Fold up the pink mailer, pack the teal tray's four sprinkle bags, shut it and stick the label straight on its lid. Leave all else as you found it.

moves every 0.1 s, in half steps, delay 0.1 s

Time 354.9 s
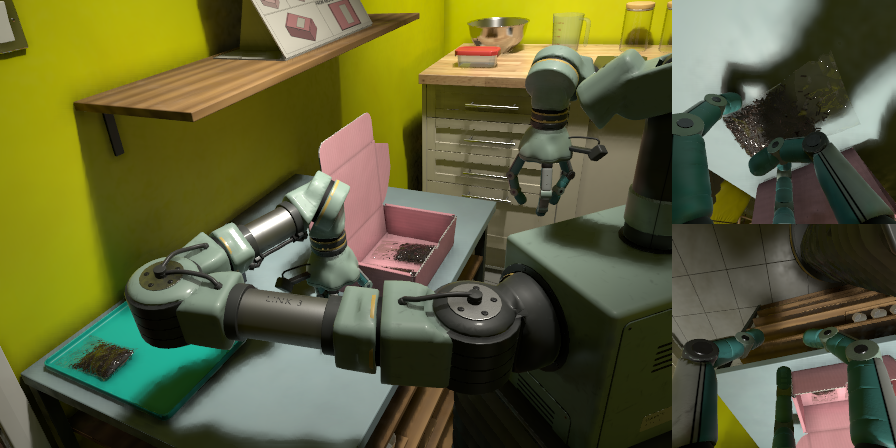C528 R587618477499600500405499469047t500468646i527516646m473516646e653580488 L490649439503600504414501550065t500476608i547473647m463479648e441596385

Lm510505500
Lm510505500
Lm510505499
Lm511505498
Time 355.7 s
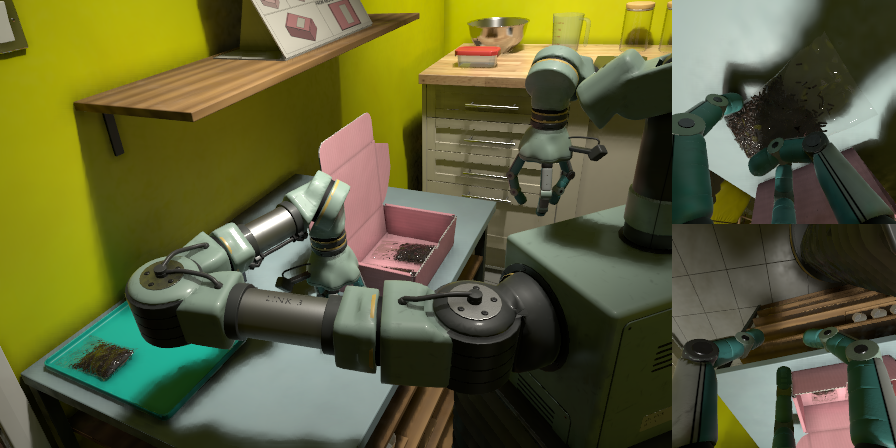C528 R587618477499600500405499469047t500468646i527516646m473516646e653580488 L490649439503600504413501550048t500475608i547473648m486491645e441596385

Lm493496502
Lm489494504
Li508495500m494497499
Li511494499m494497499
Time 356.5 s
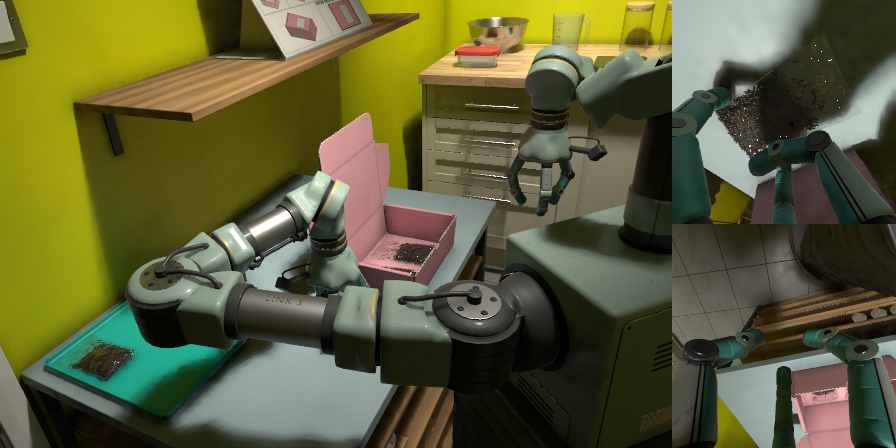C528 R587618477499600500405499469047t500468646i527516646m473516646e653580488 L490650440503600504414500550066t500475608i560466646m474485646e441596385

Li493504502m491494500
Li491505502m490494500
Li488507502m490495500
Li486508502m490495499
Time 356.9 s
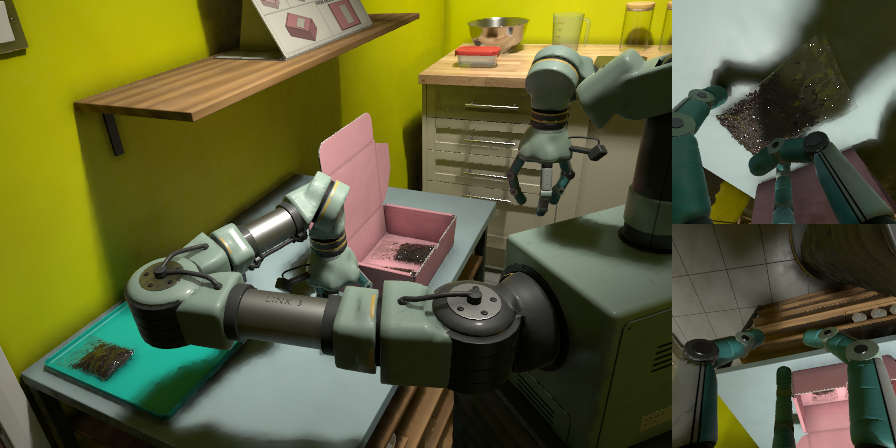C528 R587618477499600500405499469047t500468646i527516646m473516646e653580488 L490649440503600504414500550075t500476608i558467647m462477647e441596385

Li486508501m491495498
Li487507501m491495498
Li492504501m491495498
Li500500501
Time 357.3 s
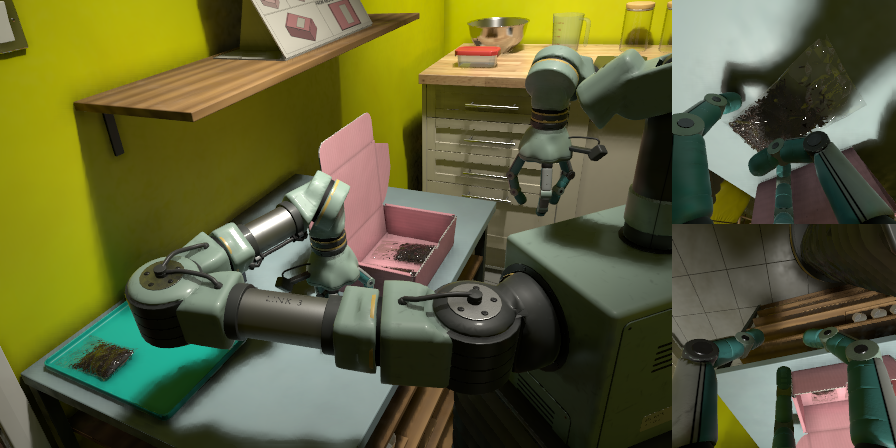C528 R587618477499600500405499469047t500468646i527516646m473516646e653580488 L490649439503600504413501550074t500475608i547473648m451471645e441596385

Li508495500
Li513493498
L502492499502496506500i514492498
L502482499502492511500i514492497
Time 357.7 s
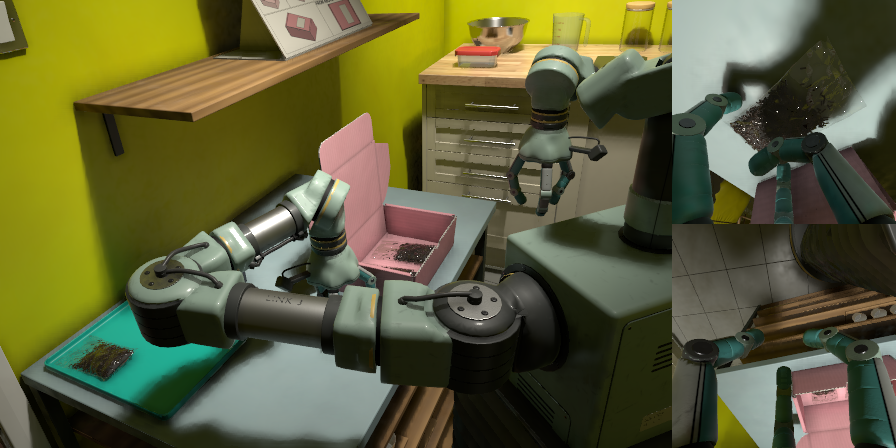C528 R587618477499600500405499469047t500468646i527516646m473516646e653580488 L490649440503600504414500550081t500476608i551471648m446468644e441596386

L502472499503490515500i505497499
L502472499504488517500i497502500m499500501
L499472498503486519500i493504501m499500502
L498474497504486521500
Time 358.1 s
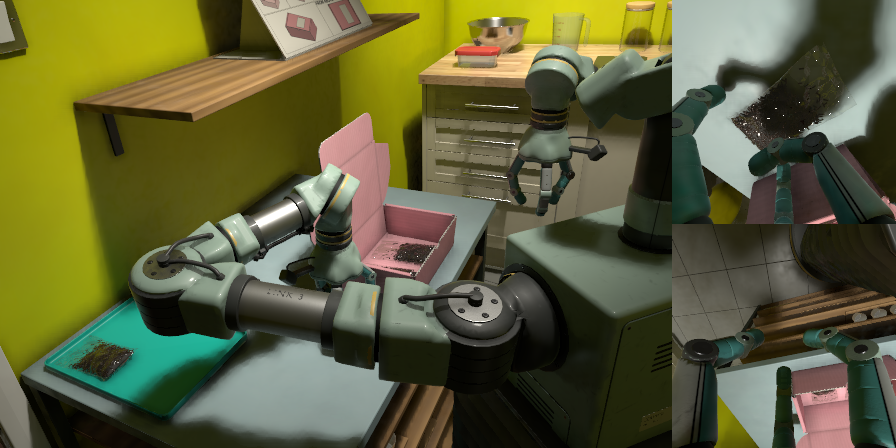C528 R587618477499600500405499469047t500468646i527516646m473516646e653580488 L489645440493600506411492544088t500475608i560466646m445468645e443592389

L499480498504490517500
L501490497
Li499500500
Lm500500501
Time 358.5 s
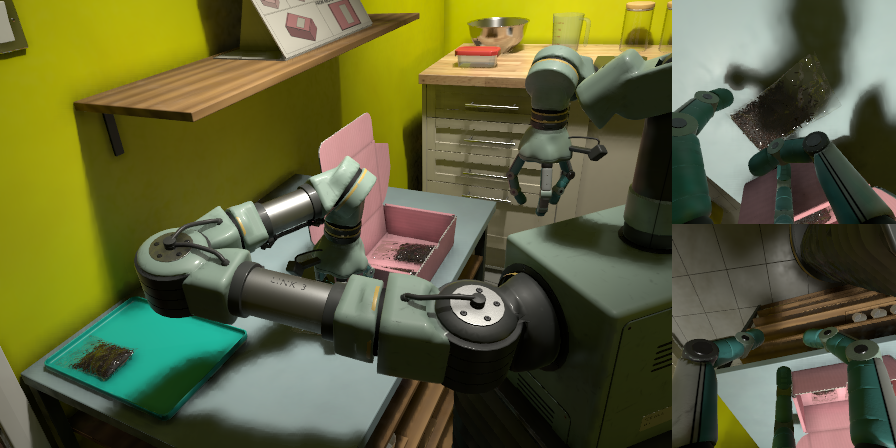C528 R587618477499600500405499469047t500468646i527516646m473516646e653580488 L488643440484599507409483539086t500475608i556468647m445468646e444589392

hold
Lt500502503i496502500m504502500
Lt500512518m504502500
Lt500510513
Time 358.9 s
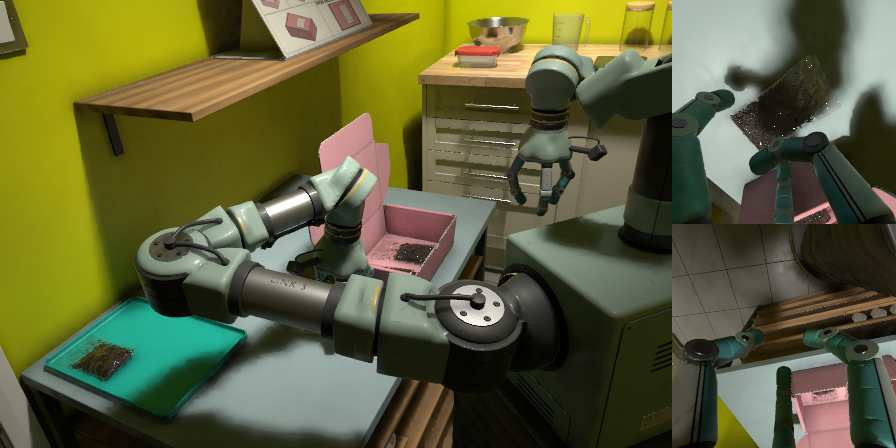C528 R587618477499600500405499469047t500468646i527516646m473516646e653580488 L488643440484599507409483539082t500477610i553469647m447469646e444589392

Lt500508508
Lt500508504
Lt500508505
Lt500509505
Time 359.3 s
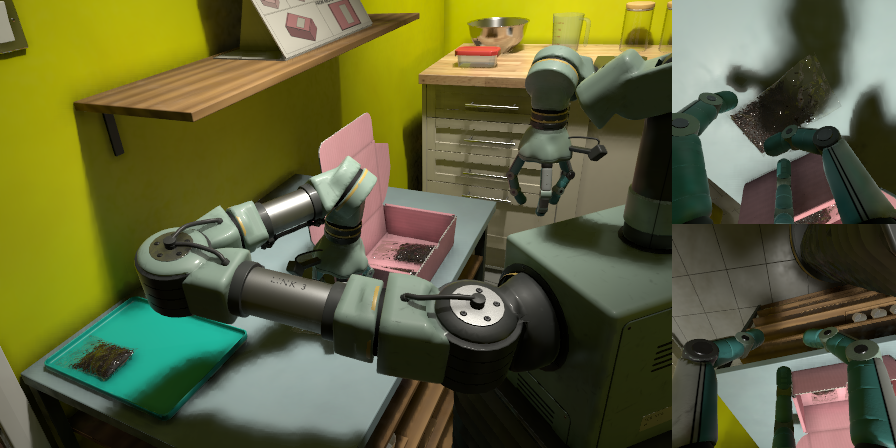C528 R587618477499600500405499469047t500468646i527516646m473516646e653580488 L488643440484599507409483539071t500490624i552470647m448470647e444589392

Lt500509505
Lt500510505
Lt500510505
Lt500513507
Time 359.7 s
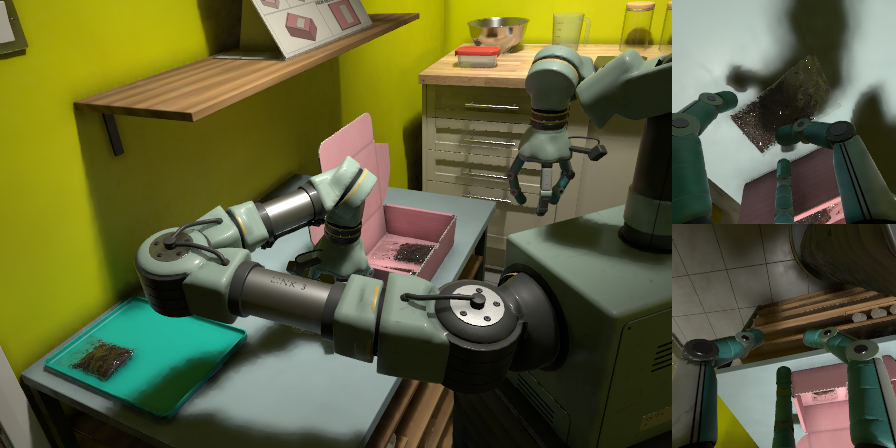C528 R587618477499600500405499469047t500468646i527516646m473516646e653580488 L488643440484599507409483539064t500501631i552470647m448470647e444590392

Lt500514511
Lt500511510
Lt500510508
Lt500507505
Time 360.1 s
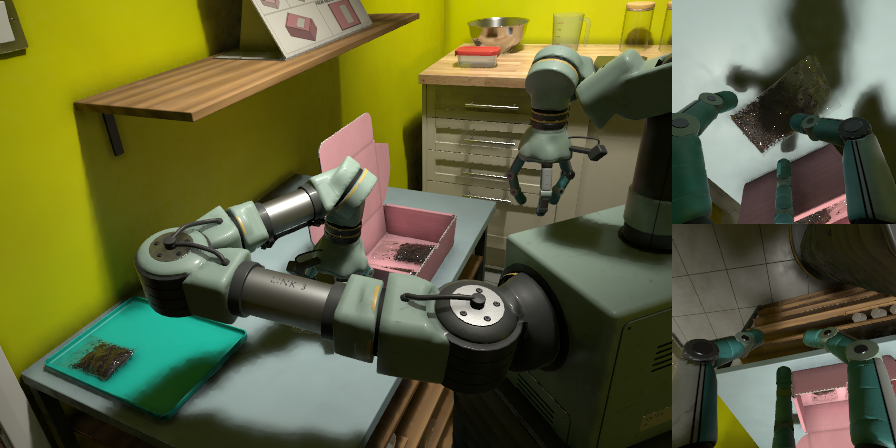C528 R587618477499600500405499469047t500468646i527516646m473516646e653580488 L488643440484599507409483539075t500517643i552470647m448470647e444590392

L501506497
L501514497500498500500
L499522496500496500500
L498522497500496500500
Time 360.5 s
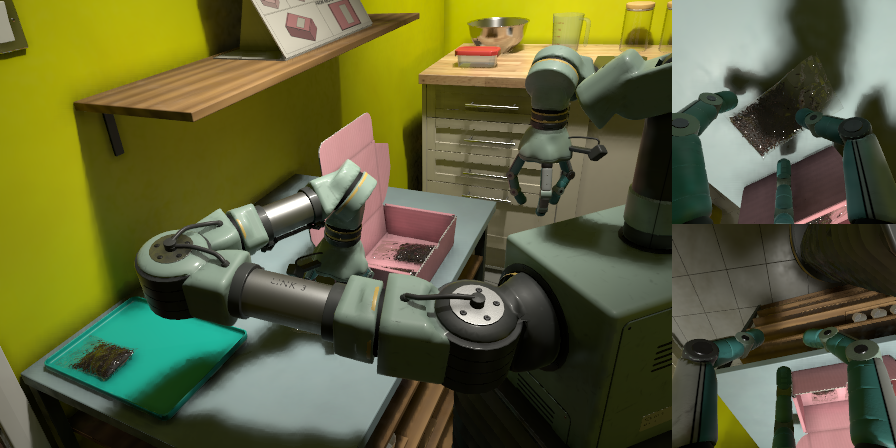C528 R587618477499600500405499469047t500468646i527516646m473516646e653580488 L488644439484599507409483538079t500523647i552470647m448470647e443590392

L498516497
hold
hold
hold
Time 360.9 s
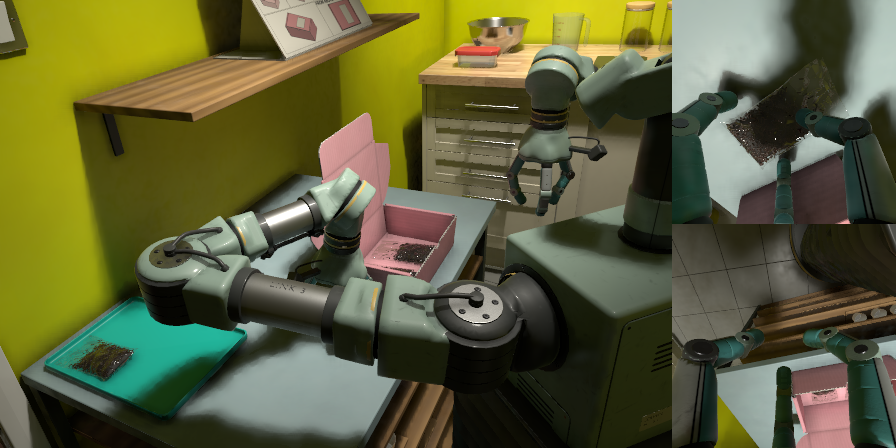C528 R587618477499600500405499469047t500468646i527516646m473516646e653580488 L488647439484599506409483537079t500523647i552470647m448470647e443592391

L503500501
L504504499502498499500
hold
hold
L502500499500500500500
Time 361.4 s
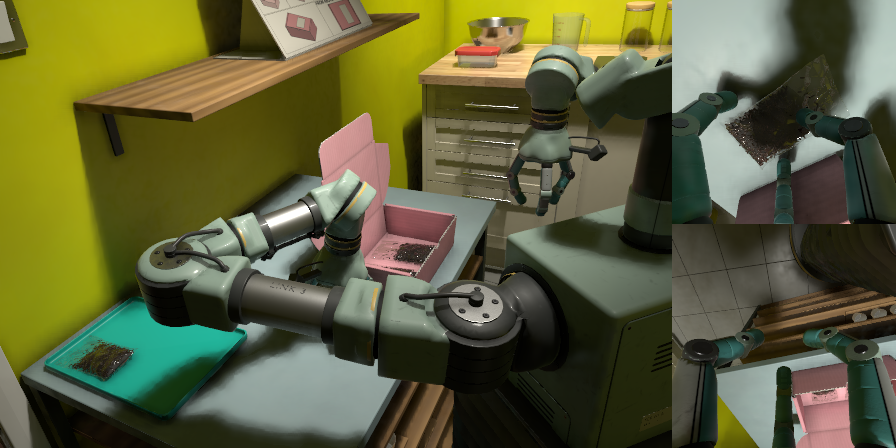C528 R587618477499600500405499469047t500468646i527516646m473516646e653580488 L488648439485599507408483536079t500523647i552470647m448470647e443593391

hold
Lt500499500
hold
hold
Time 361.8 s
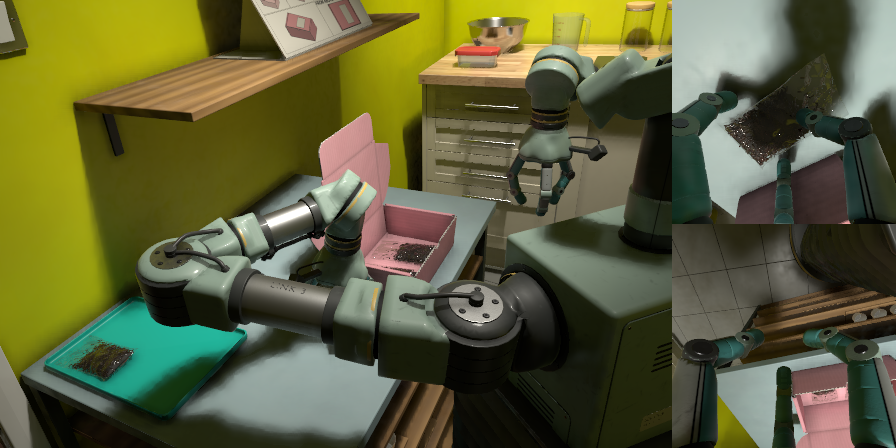C528 R587618477499600500405499469047t500468646i527516646m473516646e653580488 L488648440484599507408483536079t500523647i552470647m448470647e443593391

L503500498499500503500
L506500498502500506500
L507502500503500508500t500499499
L506502501503500508500t500499499
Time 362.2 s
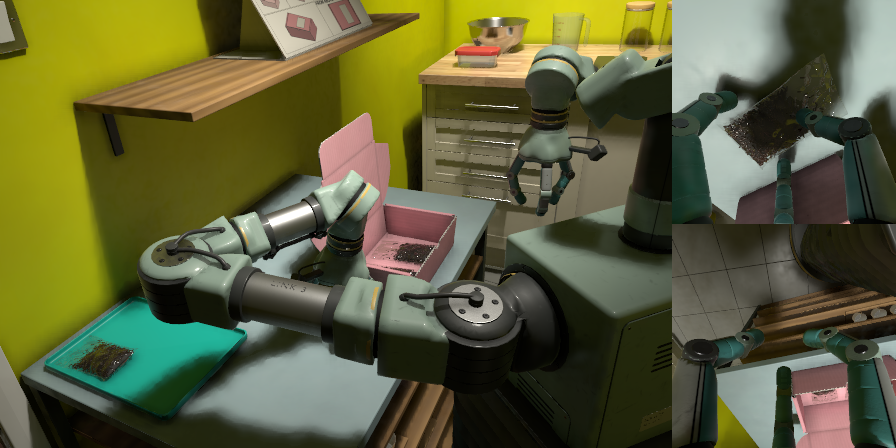C528 R587618477499600500405499469047t500468646i527516646m473516646e653580488 L488648440482598508409480536079t500523647i552470647m448470647e443593392

L504500499502500506500
L503500501t500501500
hold
Li498498501
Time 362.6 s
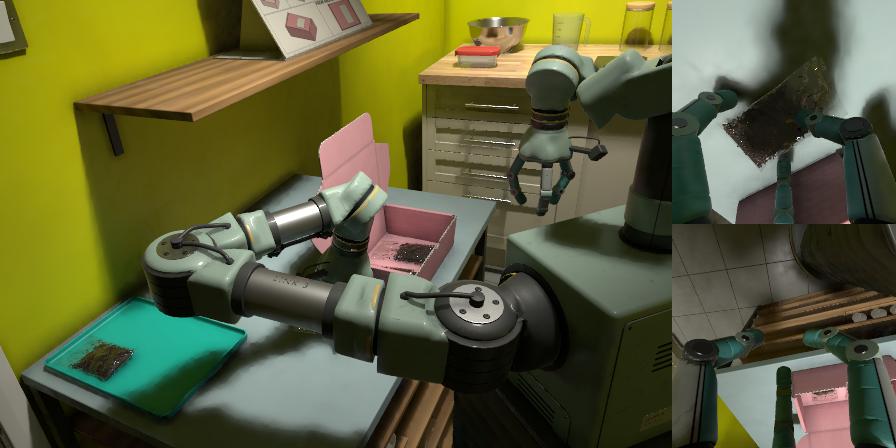C528 R587618477499600500405499469047t500468646i527516646m473516646e653580488 L489648440479597509410477536079t500523646i553471647m449470646e444592395

Li497498501
L500500500501502502500i496498501m499500500
L501498502501508502500i495497501
L501498502500516500500
L501498502499514496500i495499500
L498500501498508494500i495501500
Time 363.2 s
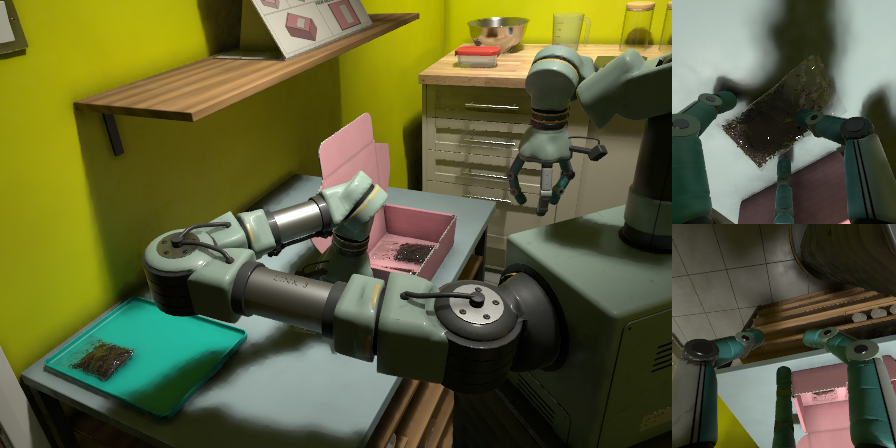C528 R587618477499600500405499469047t500468646i527516646m473516646e653580488 L489648440480597509412478542080t500523646i551467647m448470647e444592394

Li497504499
L502500499501500497500t500500501i501506499
Li505507499
Lt500500502i508505500
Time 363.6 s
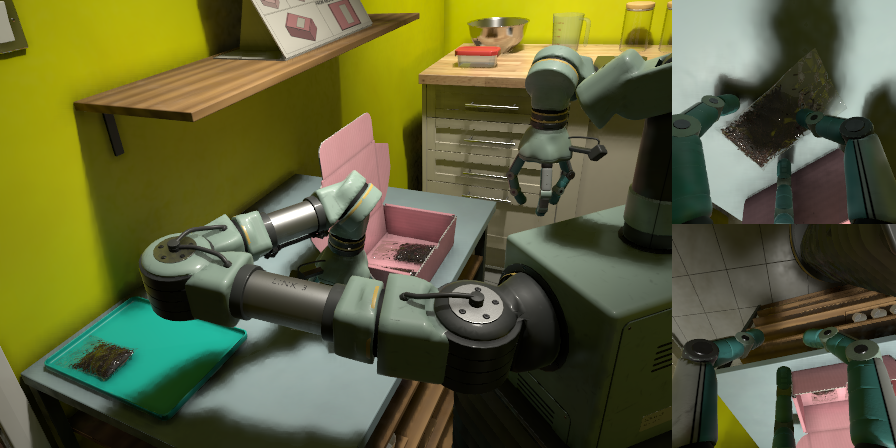C528 R587618477499600500405499469047t500468646i527516646m473516646e653580488 L489648441482598509412480544077t500523646i549472646m448470647e444592393

L501500497t500499501i504499500
Li500496501
L501502497503500498500i497495500
L501502497506500498500t500499499
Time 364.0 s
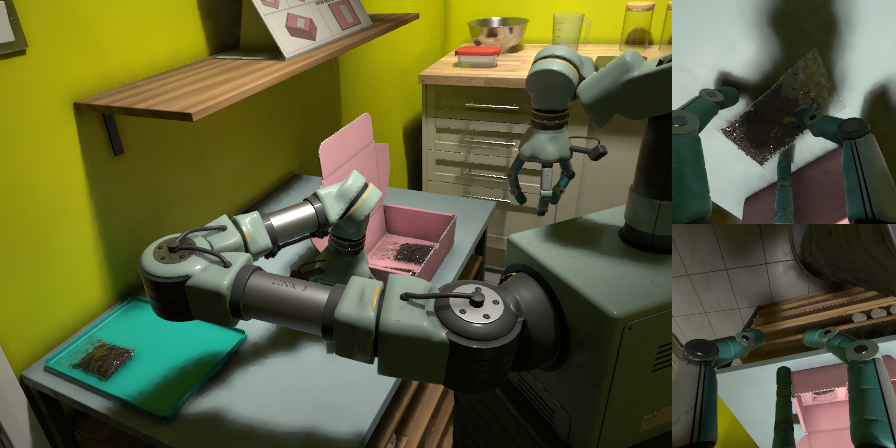C528 R587618477499600500405499469047t500468646i527516646m473516646e653580488 L489648441482598509412480543079t500523647i554473646m448470647e444592393

Lt500499498i499499500
L501502497t500500497
Lt500501499i500499501
Li500498501
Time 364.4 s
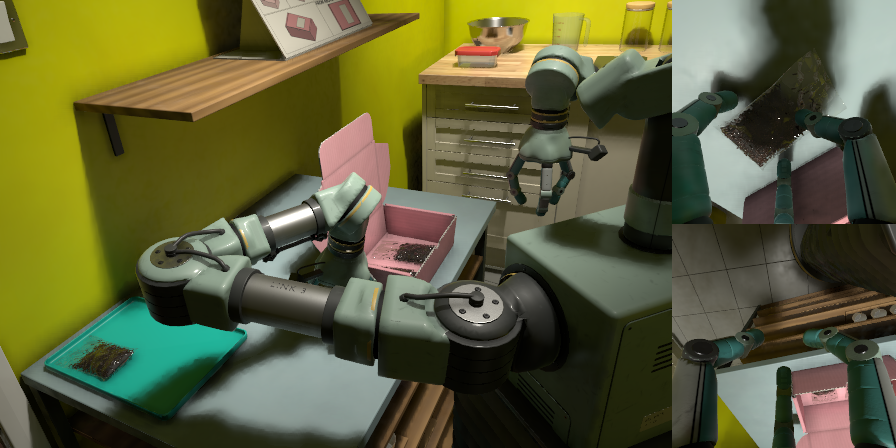C528 R587618477499600500405499469047t500468646i527516646m473516646e653580488 L489648441483598512412480543078t500522645i552471646m448470647e443593392

Lt500501502i500498502
Lt500500501i500498501m508505500
Li492504500m513508500
Li486507500m513507500
Lm511506500
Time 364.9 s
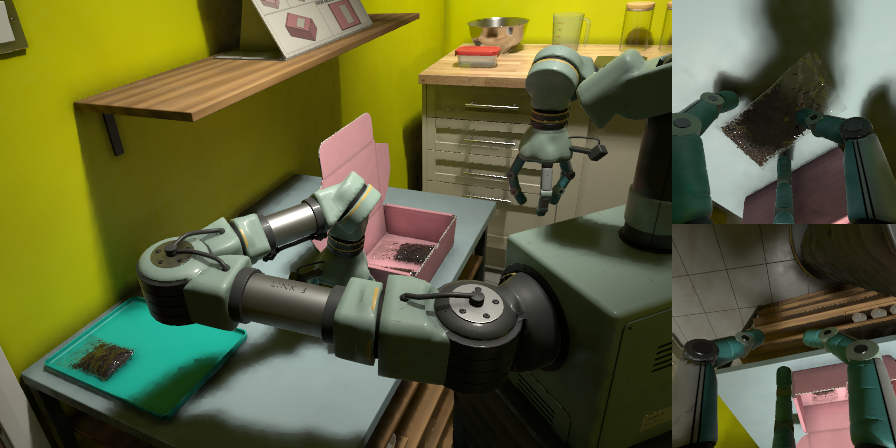C528 R587618477499600500405499469047t500468646i527516646m473516646e653580488 L489648440483598511412480543073t500523646i551471647m454474647e443593392

Lm511506499
Lt500499501i490505500m512505499
Lt500498501i489505500
hold
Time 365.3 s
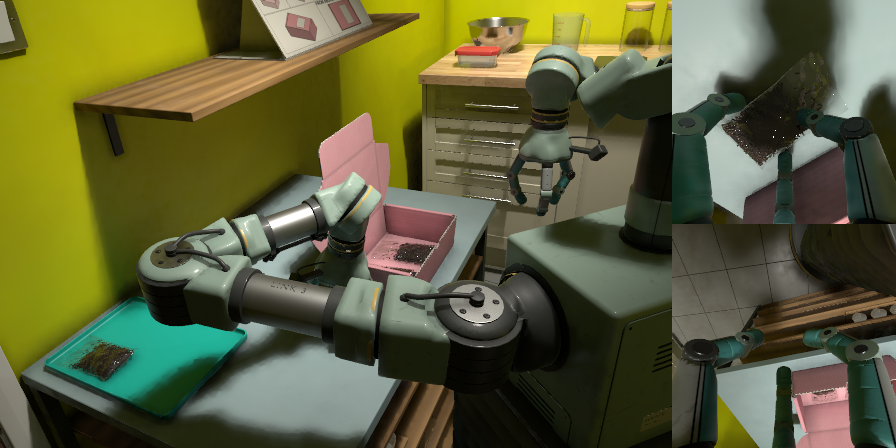C528 R587618477499600500405499469047t500468646i527516646m473516646e653580488 L489648440483598512412480543066t500524647i546475647m458477647e443593392

Lt500497500
Lt500496499i492502500
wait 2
Lt500500499i496501500m506502500
Lt500501500i499500500m499500500
Lt500502500i501499500m498499500
Lt500503501i503498500m498499500
Lt500505501i504497501m497498500
